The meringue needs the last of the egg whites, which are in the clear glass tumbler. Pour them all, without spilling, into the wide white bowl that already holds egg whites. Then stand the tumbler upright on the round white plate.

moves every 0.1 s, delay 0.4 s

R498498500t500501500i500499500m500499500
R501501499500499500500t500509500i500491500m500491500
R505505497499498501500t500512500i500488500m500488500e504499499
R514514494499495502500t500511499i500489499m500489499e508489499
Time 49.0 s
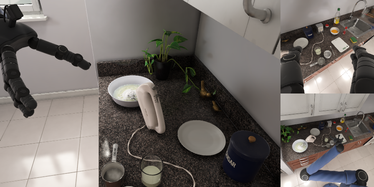C536 R454562348573562470460503409152t500408677i515590678m485590678e353559460

R522524492498491503500t500508499i500490499m500490499e514478497
R527532489498489503500t500506500i500496500m500496500e524477494
R529537489498487503500t500506500i500495500m500495500e532476489
R528540489499486503500t500498501e535470487
R525544490499486503500t500507502i500488501m500488501e536459483
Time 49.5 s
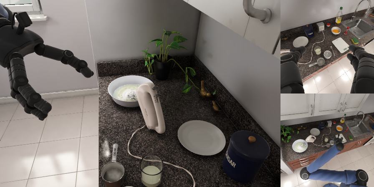C536 R460569346573563474467500406130t500422676i515575678m485575678e357553459

R522544491500485502500t500502500i500498500m500498500e543459478
R518547492500485501500t500503499i500501500m500501500e547463472
R516549493501484500500t500507500i500496500m500496500e553461465
R514549497502484500500t500500499i500502500m500502500e559467457
R511549500502484499500e561487455
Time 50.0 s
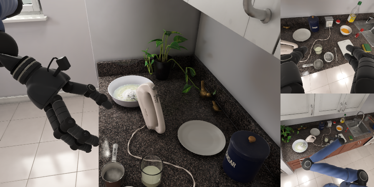C536 R476592342574567491492496400114t500429678i515566679m485566679e377534451

R507549503503484497500
R504543504503486496500e560493445
R501535504503488496500e555475438
R499526505503490497500e546469439
R498517504503493498500e533478453
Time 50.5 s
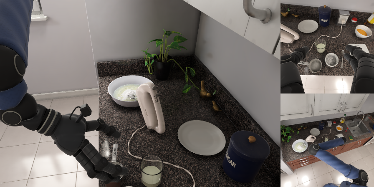C536 R483617341574566511518497402116t500430677i515568679m485568679e400522435

R498508503502496499500e519489471
R498502502e509497487
hold
hold
hold
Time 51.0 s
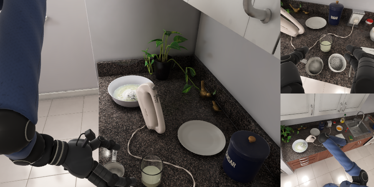C536 R485633344575560527534500406117t500429676i515569678m485569678e426511405

hold
R498498499
R497497499
R496497499
hold
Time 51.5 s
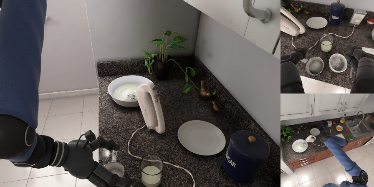C536 R485633344575560528535500406117t500429676i515569678m485569678e427510403

hold
R505505502t500503500i500499499m500499499e500501500
R512513505t500506500i500491499m500491499e500499499
R518520508i500496500m500496500e498512509
R520524509i500494500m500494500e495530522
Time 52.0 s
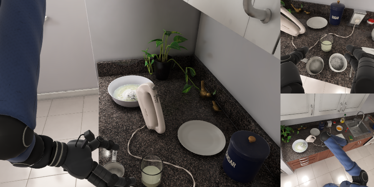C536 R484632344575560528535500406117t500429676i515569678m485569678e427509403

R522523510i500496500m500496500e490542532
R522521510t500501500i500496500m500496500e489539529
R521518509t500503500
R520516507t500500501
R517513506t500505500i500495500m500495500
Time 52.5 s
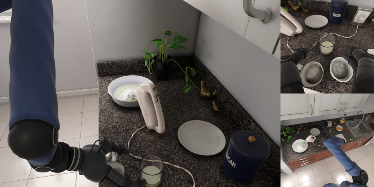C536 R495644349575560529535501406104t500435676i515562678m485562678e426518408

R514511505t500503500i500496500m500496500
R509507503t500511500i500495500m500495500
R505503502t500510500i500495500m500495500
R501500501i500495500m500495500e500500500
Rt500499500i500495500m500495500
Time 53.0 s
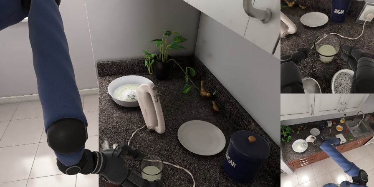C536 R506653353575560529535501406095t500439677i515557678m485557678e423528414

R498498499t500502500
Rt500512499i500491500m500491500
Rt500503500i500498500m500498500
Rt500501500i500498500m500498500
Rt500505500i500496500m500496500
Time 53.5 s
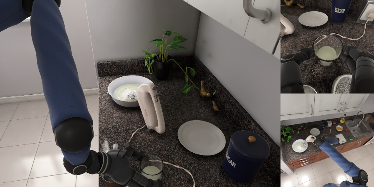C536 R508655353575560528535500406081t500447677i515550678m485550678e423528415

R498495500t500518498i500487499m500487499
R498490500t500527494i500479497m500480497
R498481500t500529493i500478496m500478496
R498474501t500530492i500476495m500477495e496484500
R498468503e493480502
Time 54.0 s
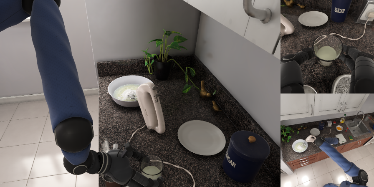C536 R508655354575560528535500406071t500453677i515546678m485546678e423528415

R497467505e490478504
R497472507i500477496m500477496
R497481507
R498489504
hold
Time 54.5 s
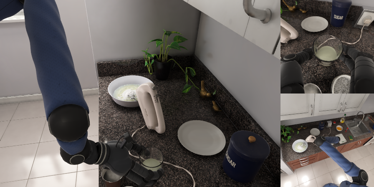C536 R507642355575560528535500406067t500455677i515545678m485545678e419518416

hold
hold
R495496504500499500500
R491495509500498500500
R486492518500497500500e490497509
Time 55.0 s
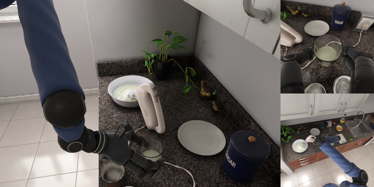C536 R507637357575560528535500406067t500455677i515545678m485545678e416515418

R481490527500496500500e484493513
R477488535500495500500e479491516
R474487540500493500500e475491519
R473487543500493500500e472491520
R473487545500493500500e469490520
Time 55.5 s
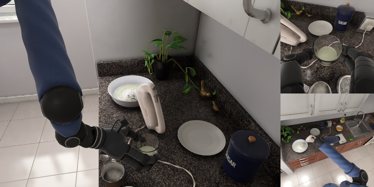C536 R503636363574561530538500407067t500455677i515545678m485545678e413513420

R475487546500492500500e468492520
R475488546500492500500e467494520
R477488547501492500500e467494519
R478489548501492500500e466495519
R479490547500493500500e464497518
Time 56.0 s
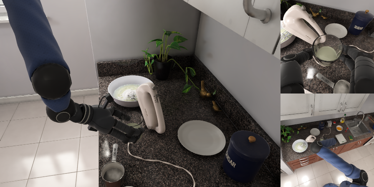C536 R489629389569561540550500414067t500455677i515545678m485545678e393505434

R480490549500493501500e463497517
R482491549501494503500e464497515
R484491550501495506500e465496513
R485492551501498510500e463495512
R487492550501501512500e466493509
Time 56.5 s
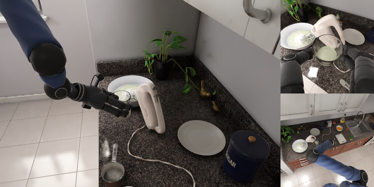C536 R477625415562561549561500421067t500455677i515545678m485545678e373501444

R488492550501504515500e471491505
R490493550502506516500e478493503
R493494546502508516500e485496502
R494495545503509516500e491496501
R495497545503510515500e496497500
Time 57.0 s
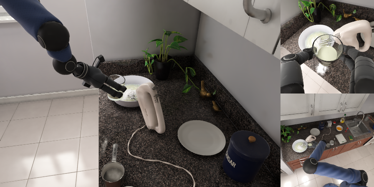C536 R471623440551569552562512423067t500455677i515545678m485545678e356498449

R496497548503510514500e500499499
R497498549504509512500e503501499
R498498547504507510500e507504500
R500498542503504507500e509506501
R500499534502501504500e509507501
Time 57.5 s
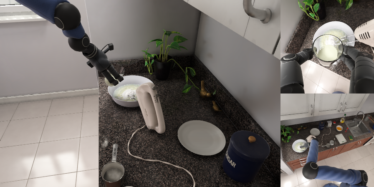C536 R467622469535581548540533414067t500455676i515545678m485545678e347494450

R500499522e508506501
R499498513501499500500e507504500
R498497505
hold
hold
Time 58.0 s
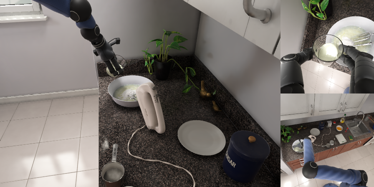C536 R468623488528583548529541413067t500455676i515545678m485545678e348495450

hold
hold
hold
R499498500501502502500
R499498502501506504500
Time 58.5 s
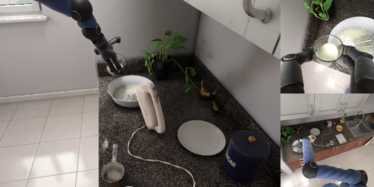C536 R468623491528582549530541414067t500455676i515545678m485545678e348496450

R500499504503510506500
R500500505504513508500
R502501505505514509500
R502501506505515509500
R502501505506515509500
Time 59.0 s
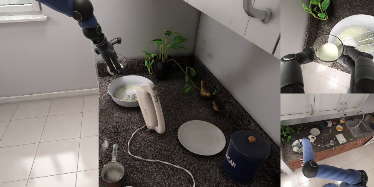C536 R468624492528583549520544413067t500455676i515545678m485545678e350495450

R502501505507515508500e516498494
R503501504507515508500e517498494
R503500503508514508500e517499494
R504500502509514508500
R504501502509514507500
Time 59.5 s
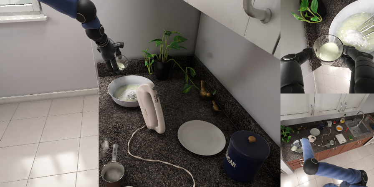C536 R470626495527583549488554417067t500455676i515545678m485545678e355493447

R504500502510514507500
R503499501511513507500
R504497499511512507500
R503496498511511506500e514503496
R503495497512511506500e509509501
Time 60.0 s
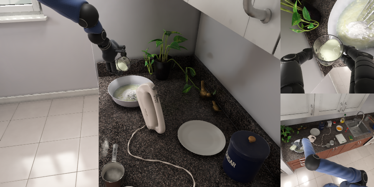C536 R473628497529578555459562433067t500455676i515545678m485545678e361491444

R502494498513510505500e510508500
R502494498513508505500e510509501
R502494496513507505500e508513503
R502494495513507504500
R502494495514506503500
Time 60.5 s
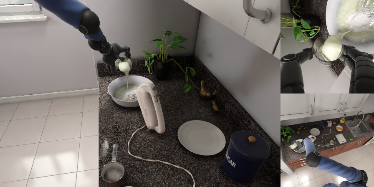C536 R476627497533569564439568459067t500455676i515545678m485545678e366491442

R502493494515506504500e518509497
R501494493515505504500e513518503
R500495494516505504500e512524506
R500497493517504503500e516526504
R500496493517503503500e522524500
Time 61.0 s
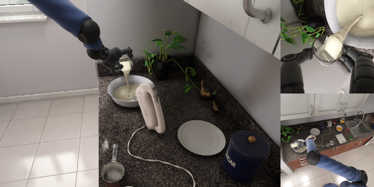C536 R478624495537556574430569482067t500455676i515545678m485545678e369492441

R500497492517502503500e522527500
R501496492516502502500e517533504
R500498493514501502500
R498498496512500502500
R499498495510500501500
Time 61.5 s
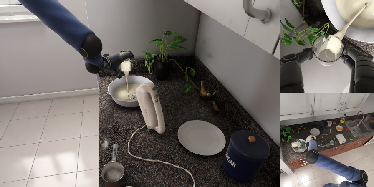C536 R479622492540536584425566508067t500455676i515545678m485545678e375501443

R500498496506500500500
R499497497504500500500
R498498499
hold
hold
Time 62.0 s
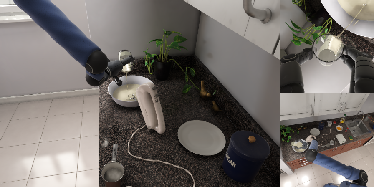C536 R480622489541519589423559523067t500455676i515545678m485545678e383514443

hold
hold
hold
hold
hold
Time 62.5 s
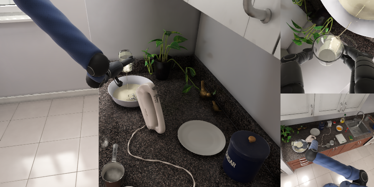C536 R480622489541517590423559524067t500455676i515545678m485545678e384515443

hold
hold
hold
hold
hold
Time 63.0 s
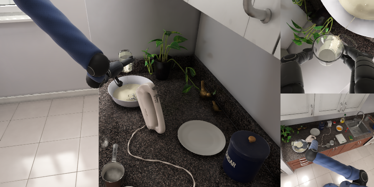C536 R480622489541517590423559524067t500455676i515545678m485545678e384515443

hold
hold
hold
hold
hold
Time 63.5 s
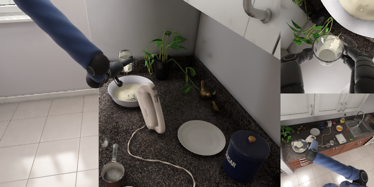C536 R480622489541517590423559524067t500455676i515545678m485545678e384515443

hold
hold
hold
hold
hold
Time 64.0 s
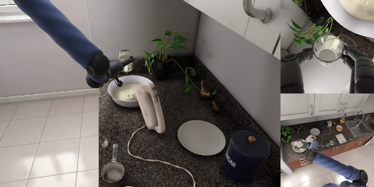C536 R480622489541517590423559524067t500455676i515545678m485545678e384515443

hold
hold
hold
hold
hold
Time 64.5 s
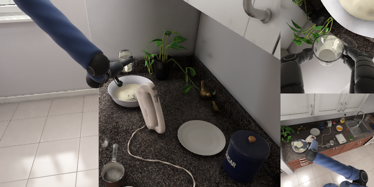C536 R480622489541517590423559524067t500455676i515545678m485545678e384515443

hold
hold
hold
hold
hold
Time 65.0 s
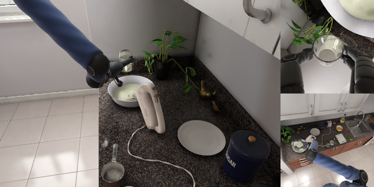C536 R480622489541517590423559524067t500455676i515545678m485545678e384515443

hold
hold
hold
hold
hold
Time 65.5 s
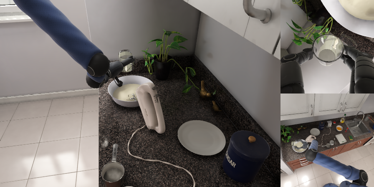C536 R480622489541517590423559524067t500455676i515545678m485545678e384515443

hold
hold
hold
hold
hold
